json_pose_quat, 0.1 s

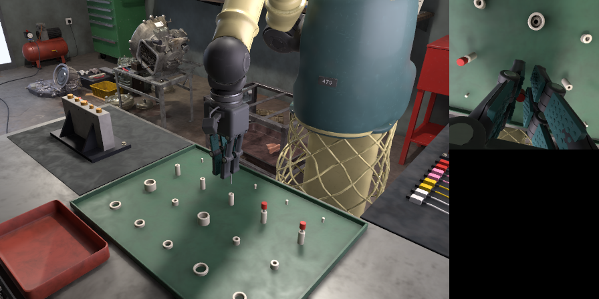R 751 -27 113, 0 0 -100, -17 -99 0, 11. Camera 1323 344 522, -74 -48 -48, -55 84 0
{"arm": {"position": [0.751, -0.027, 0.113], "rotation": [0.001, -0.997, 0.083, 0.000], "gripper": 0.011}}

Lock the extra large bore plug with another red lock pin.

{"arm": {"position": [0.748, -0.035, 0.114], "rotation": [-0.001, -0.997, 0.076, -0.012], "gripper": 0.007}}
